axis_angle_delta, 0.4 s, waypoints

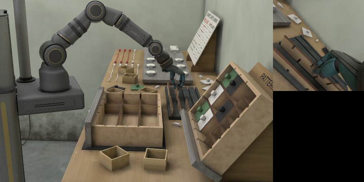R 616 -103 62, 0 0 -100, 94 -35 0, 0, tips 13 33 104, 18 44 106, 2 45 104. Base. Camera -85 -1601 593, 30 90 -32, 95 -31 1

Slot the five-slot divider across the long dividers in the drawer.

position: -1.5 -0.3 7.7; rotation: -0.05 -0.03 -1.00 7.5; thumb: 0.6 3.8 -2.7; index: -0.3 -2.9 -1.8; middle: 0.3 -1.2 -0.7
